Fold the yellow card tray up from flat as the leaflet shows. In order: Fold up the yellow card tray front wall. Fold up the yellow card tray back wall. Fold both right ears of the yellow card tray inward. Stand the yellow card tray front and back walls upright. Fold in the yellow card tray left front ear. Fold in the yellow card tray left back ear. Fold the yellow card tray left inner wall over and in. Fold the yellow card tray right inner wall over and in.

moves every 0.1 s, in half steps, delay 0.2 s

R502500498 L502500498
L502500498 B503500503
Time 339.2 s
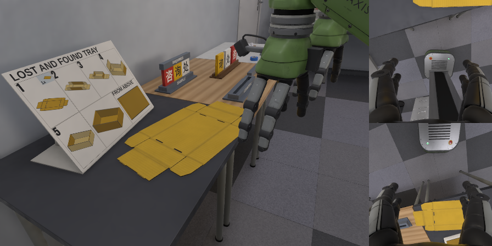C530 R577553383499600501430500429126t518426647i518574647m482574647r482426647e642519351 L537554339500600501571500571126t518574647i518426647m482426647r482574647e577519278

B512498509
B523497518
R495502505 B534496527
L492504509 B544495535
B551494540
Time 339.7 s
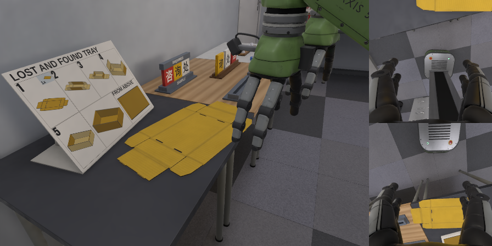C530 R571552385499600502433500426126t518426647i518574647m482574647r482426647e637519355 L533553340500600501568500573126t518574647i518426647m482426647r482574647e574519281

B554494543
B555494544
B554494543
B550494540
B543495535
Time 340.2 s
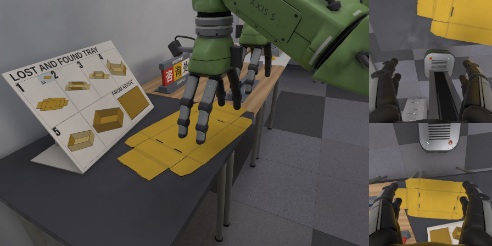C530 R538553399499600501445500416126t518426647i518574647m482574647r482426647e611519376 L508554347500600500556500583126t518574647i518426647m482426647r482574647e560519294

B534496528
B524497519
B513498510
hold
hold
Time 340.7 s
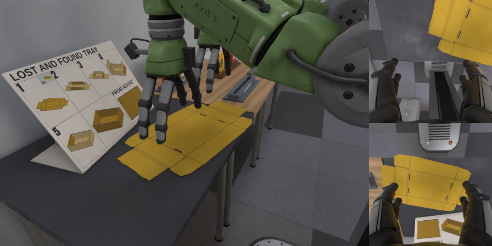C530 R516553403499600501454500411126t518426647i518574647m482574647r482426647e588518390 L490554349500600500547500588126t518574647i518426647m482426647r482574647e547519302

hold
hold
R495502503
hold
hold
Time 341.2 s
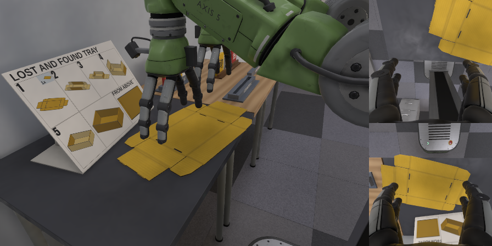C530 R516553403499600501454500411126t518426647i518574647m482574647r482426647e587519391 L491553349500600501546500589126t518574647i518426647m482426647r482574647e546519303

hold
hold
hold
hold
hold
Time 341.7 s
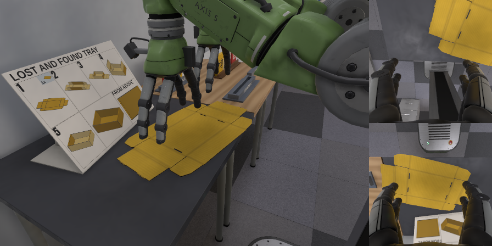C530 R516553403499600501454500411126t518426647i518574647m482574647r482426647e587519391 L491554349500600501546500589126t518574647i518426647m482426647r482574647e546519303

hold
hold
hold
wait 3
R504508499502492498500t500503500i500497500m500497500r500503500 L500506512500480500500
R509516498502484498500t500509500i500491500m500491500r500509500 L497516526500456500500
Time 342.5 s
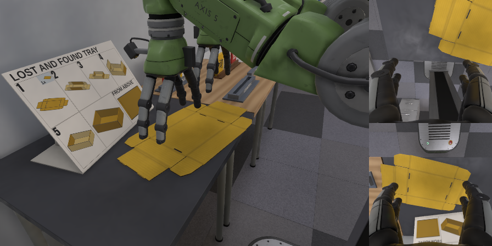C530 R516553403499600501454500411126t518426647i518574647m482574647r482426647e587519391 L491554349500600501546500589126t518574647i518426647m482426647r482574647e546519303

R513524496505476497500t500512500i500488500m500488500r500512500 L493524535500436500500
R517528497505472495500t500510500i500489500m500489500r500511500 L493530544500422500500
R519532498505470495500t500508500i500489500m500489500r500511500 L497532546500418500500
R518534500507468497500t500506500i500489500m500489500r500511500e519520498 L499532545502418502500e484522521
R519532498507468497500t500505500i500489500m500489500r500511500e515506499 L497530544502418502500e486516520
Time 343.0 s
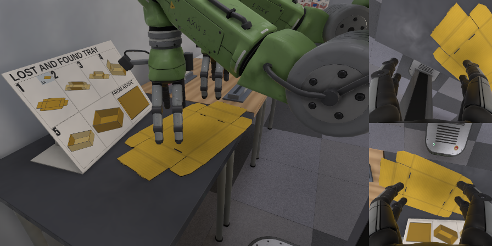C530 R519559403502600504472505404106t518439647i518561647m482561647r482439647e588523391 L489560357500600500496500600126t518574647i518426647m482426647r482574647e542524307

R520532494507468497500t500506500i500489500m500489500r500511500e513498498 L497530544502416500500e483514523
R519532496506470499500t500507500i500489496m500489496r500511496 L495530546502416500500
R518532500508470500500t500508500i500489492m500489492r500511492e516514499 L495530546502416502500e483510525
R516530499508468500500t500508499i500488486m500488486r500512486e514504501 L495528546502416502500e485506525
R516530499506468499500t500509496i500489487m500489487r500511487 L496528548502416500500
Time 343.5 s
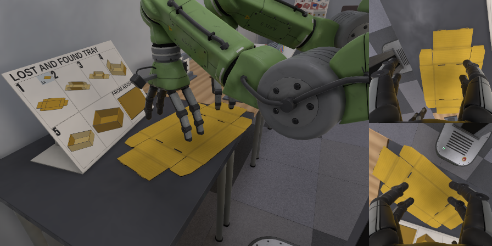C530 R523568402502599511502511401078t518449647i518543645m482543645r482457645e595527390 L488569370500600500427500568126t518574647i518426647m482426647r482574647e537529314

R519532498506468501500t500509492i500496493m500496493r500504493 L498532549502416500500
R517530495508470502500t500509489i500497496m500497496r500503496 L496532548502416500500
R517530495508470500500t500511488i500501500m500501500r500499500 L496532548502416500500
R518530493508468500500t500512496i500492496m500492496r500508496 L495530546502416502500
R518532493508468502500t500498502i500499499m500499499r500501499 L495528546502418502500
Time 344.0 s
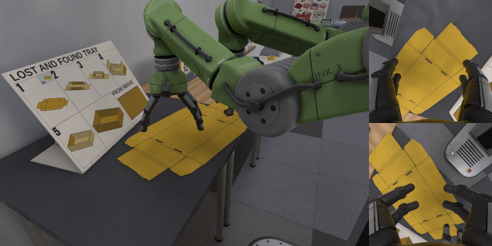C530 R527576402498598518531518407052t518464638i518531631m482531631r482469631e602531390 L487578383500600499400500496126t518574647i518426647m482426647r482574647e532534323

R517532495506470501500t500498500 L493526544502420500500
R517526497506474501500t500499495 L495524538502430500500
R513518496504480503500t500505497i500493498m500493498r500507498 L496520528502446500500
R509510496502490502500t500512496i500483493m500483493r500517493 L497510514502470500500
R505502497t500499499i500500501m500500501r500500501 L499502504
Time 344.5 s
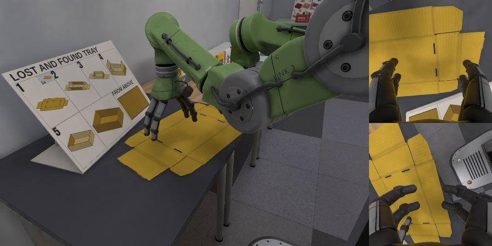C530 R531584401492597523555524420045t518468632i518529630m482529630r482471630e611536391 L485585395500600499427500432126t518574647i518426647m482426647r482574647e527538332

Rt500498499i500507503m500507503r500493503
Rt500495500i500511504m500511504r500489504
hold
hold
L500498498
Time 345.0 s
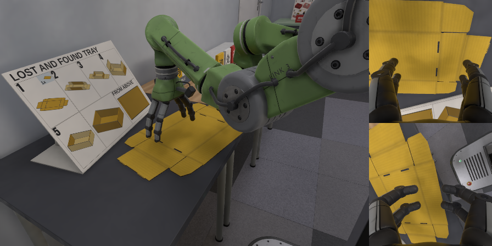C530 R532585401490597523557524421042t518470631i518529631m482529631r482471631e613536392 L485586396500600500433500426126t518574647i518426647m482426647r482574647e526539334

L501498496
hold
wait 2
L500520500
L500540500
L500548498
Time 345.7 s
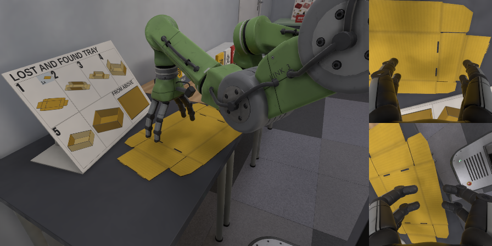C530 R532585401490597523556524421044t518470631i518530631m482530631r482470631e613536392 L485586396500600500433500426126t518574647i518426647m482426647r482574647e526539333

L501548496
L500540498
L500528500
L500520500
R501500496 L500514498
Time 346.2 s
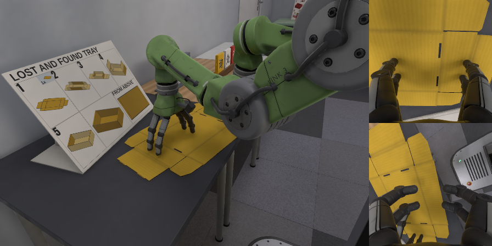C530 R532585401490597523556524421044t518470631i518530631m482530631r482470631e613536392 L485598396501600499433500426126t518574647i518426647m482426647r482574647e527542333

R500502488502496500500 L501514496
R498506477502492500500 L500516492500498500500
R498510467504490503500 L499516475500496500500
R498512459504490503500 L499516453498492500500t500498501r500498501
R498510457504488503500 L504516429498488498500
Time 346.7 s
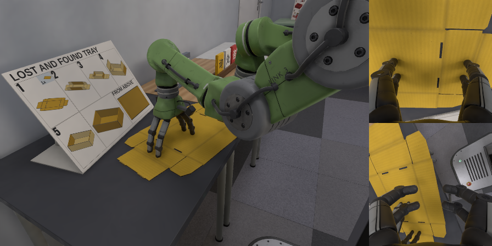C530 R532585398489597524559526423044t518470631i518530631m482530631r482470631e613536393 L485599396499600500433500425126t518575646i518426646m482426646r482575646e527542333

R498510457504488503500 L509516414500486498500i500503501m500503501
R501510455504488503500 L512518411500484498500
R503512456503486505500 L511518413498484498500i500504502
R502514458503488505500 L511516414499484496500m500503502r500499500
R500514459502488502500 L510514418499484496500i500505502m500504502r500500501
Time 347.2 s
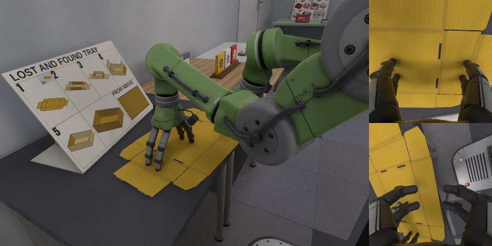C530 R532589387484595526566530431044t518470631i518530631m482530631r482470631e612537398 L485599381498600500441499419126t518575646i518424645m482424646r482574647e533546320

R497510465502490502500 L508514430498486498500t501498501r500501500
R498506471502492502500 L507514444500490498500i500506502m500505502
R499504484 L507514465
Lt501497501i500506503
Lr500499500
